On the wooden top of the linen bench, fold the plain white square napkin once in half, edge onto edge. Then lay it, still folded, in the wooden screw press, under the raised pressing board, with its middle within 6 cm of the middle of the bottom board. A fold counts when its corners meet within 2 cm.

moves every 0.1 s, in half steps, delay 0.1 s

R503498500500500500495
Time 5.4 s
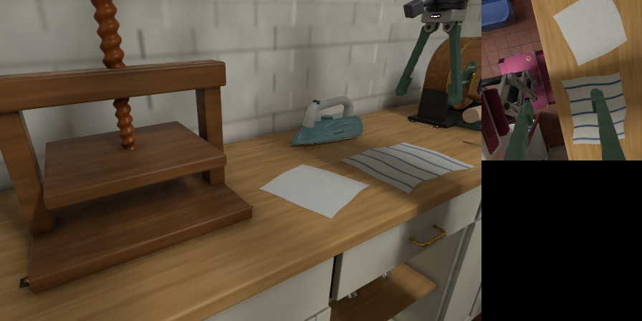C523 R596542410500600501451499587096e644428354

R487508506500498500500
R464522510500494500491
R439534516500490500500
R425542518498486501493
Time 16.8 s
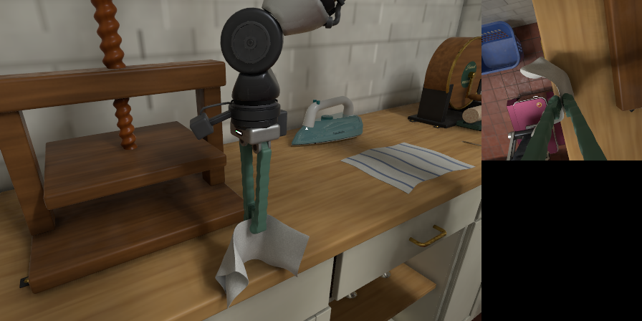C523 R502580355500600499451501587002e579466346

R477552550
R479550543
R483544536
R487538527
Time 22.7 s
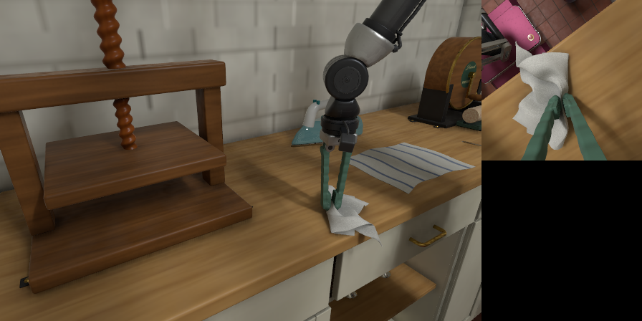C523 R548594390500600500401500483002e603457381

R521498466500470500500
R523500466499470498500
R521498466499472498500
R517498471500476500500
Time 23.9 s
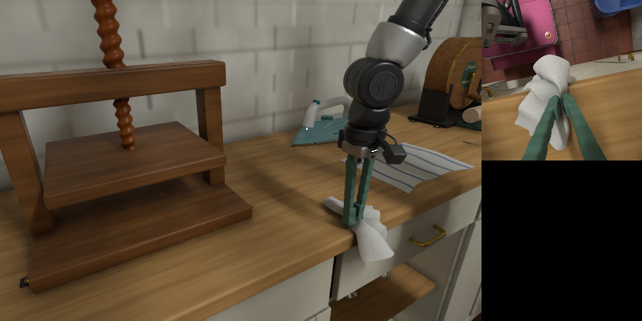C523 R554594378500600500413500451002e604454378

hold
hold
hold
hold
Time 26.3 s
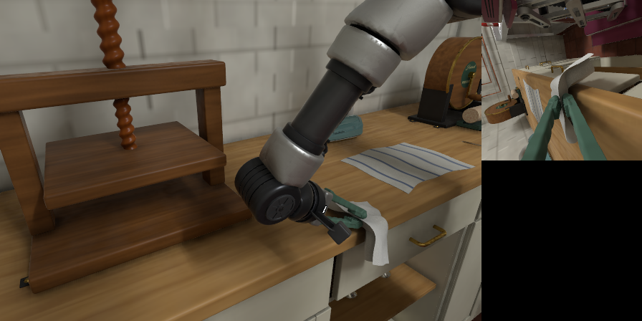C523 R557593379571550549459587472002e566490347

hold
hold
hold
R501498502
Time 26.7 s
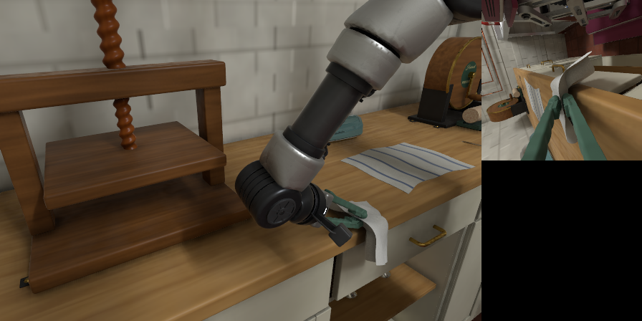C523 R557593379571550549459587472002e566490346

hold
hold
hold
hold
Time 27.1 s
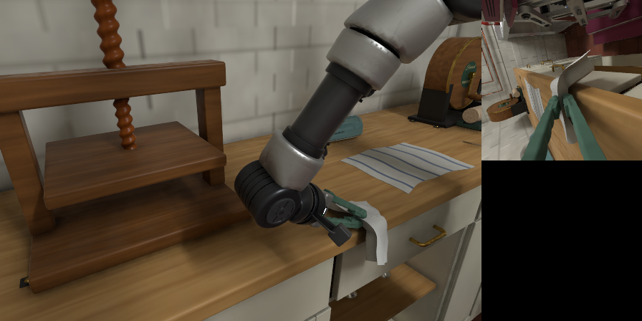C523 R557593379571550549459587472002e566490347

hold
hold
hold
hold
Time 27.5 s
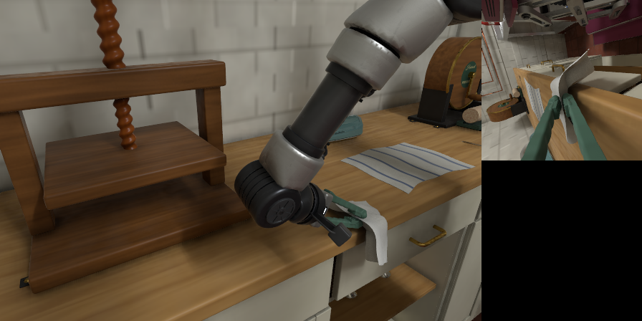C523 R557592379571550549459587472002e566490347

hold
hold
hold
hold
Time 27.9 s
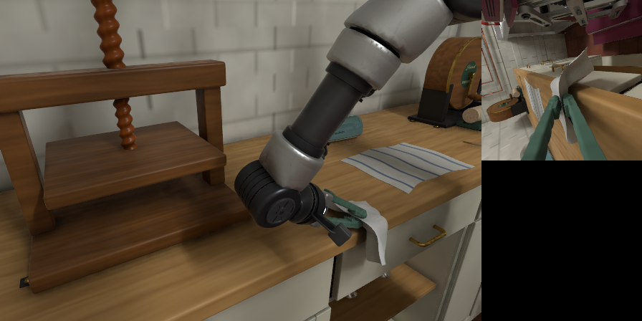C523 R557592379571550549459587472002e566490347

hold
hold
hold
hold
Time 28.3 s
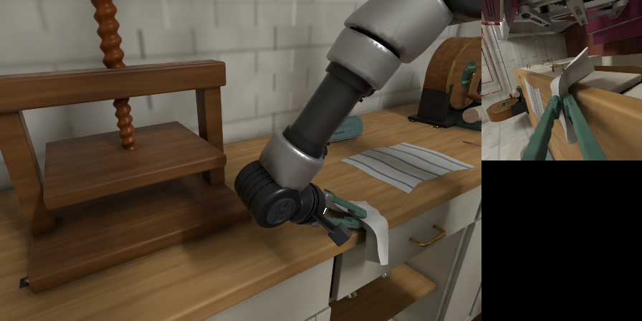C523 R557592379571550549459587472002e566490347

hold
hold
hold
hold
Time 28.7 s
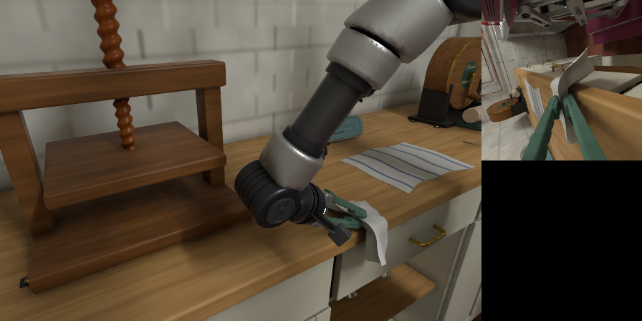C523 R557593379571550549459587472002e566490347

hold
hold
hold
hold
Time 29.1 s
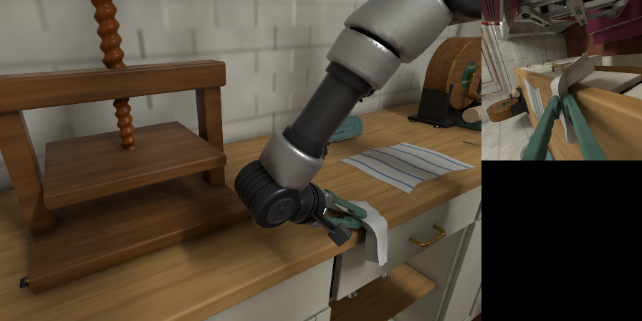C523 R557592379571550549459587472002e566490347

hold
hold
hold
hold
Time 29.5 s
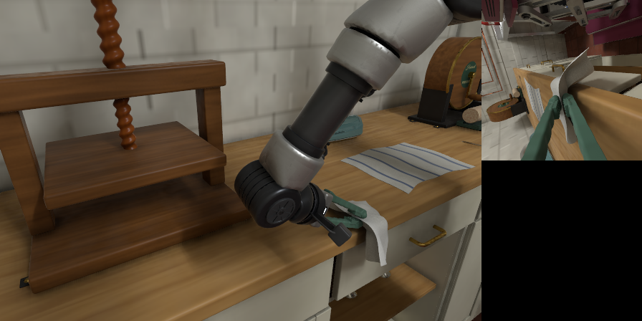C523 R557592379571550549459587472002e566490347

hold
hold
hold
hold
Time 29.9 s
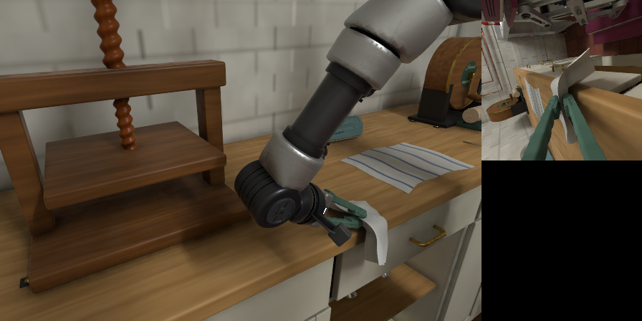C523 R557593379571550549459587472002e566490347

hold
hold
hold
hold
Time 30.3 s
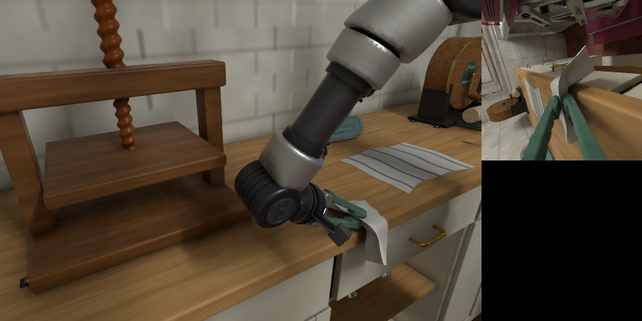C523 R557593379571550549459587472002e566490347

hold
hold
hold
hold
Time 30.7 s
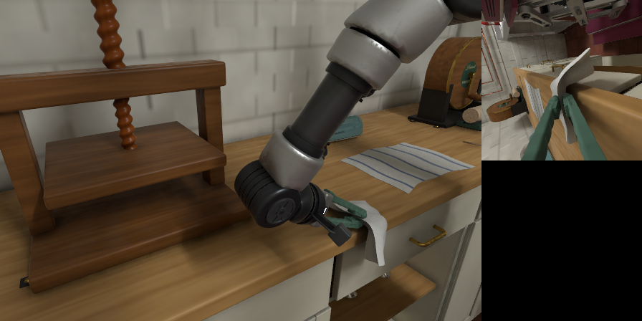C523 R557592379571550549459587472002e566490347

hold
hold
hold
hold
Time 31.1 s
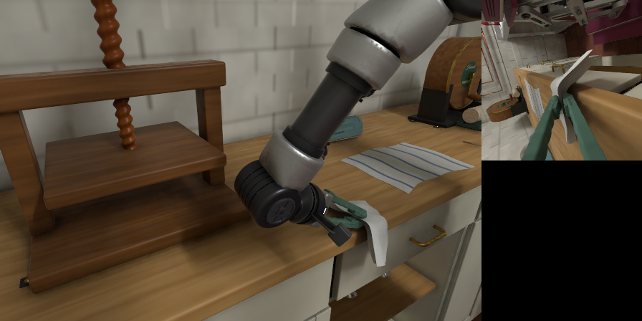C523 R557593379571550549459587472002e566490347

hold
hold
hold
hold
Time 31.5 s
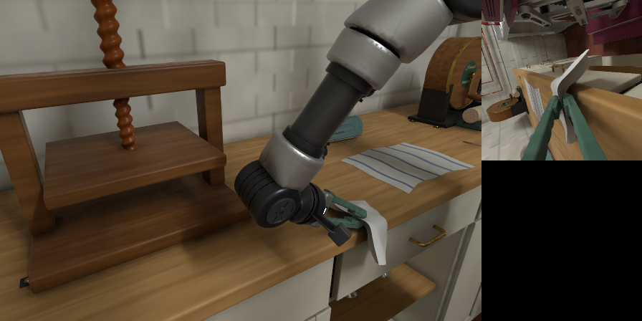C523 R557592379571550549459587472002e566490347

hold
hold
hold
hold
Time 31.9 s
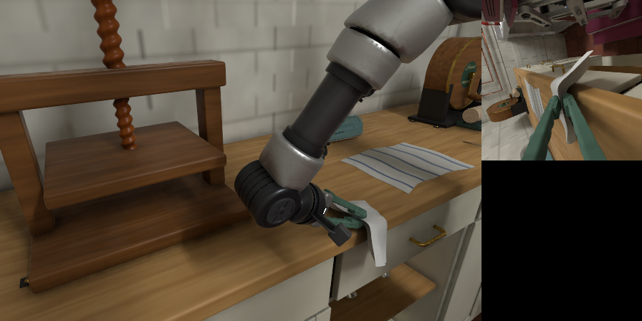C523 R557592379571550549459587472002e566490347

hold
hold
hold
hold
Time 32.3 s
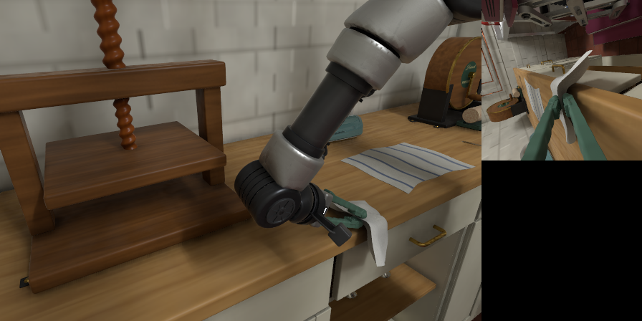C523 R557592379571550549459587472002e566490347

hold
hold
hold
hold
